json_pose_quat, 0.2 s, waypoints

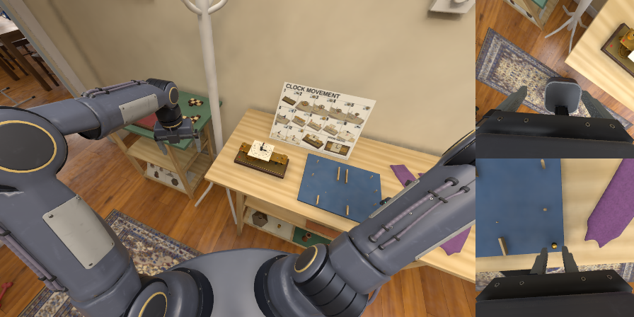R 226 -592 50, 0 0 -100, -49 -87 0, 28. L 496 142 250, 0 0 -100, 0 -100 0, 110. Base. Camera 49 -11 736, 62 -7 -78, -11 -99 0
{"right": {"position": [0.226, -0.592, 0.050], "rotation": [0.001, -0.968, 0.251, 0.001], "gripper": 0.028}, "left": {"position": [0.496, 0.142, 0.250], "rotation": [0.001, -1.000, 0.000, 0.001], "gripper": 0.110}, "base": [0.000, 0.000, 0.000]}

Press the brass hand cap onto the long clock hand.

{"right": {"position": [0.229, -0.594, 0.033], "rotation": [0.001, -0.968, 0.251, 0.000]}, "left": {"rotation": [0.000, -1.000, 0.000, 0.000]}}
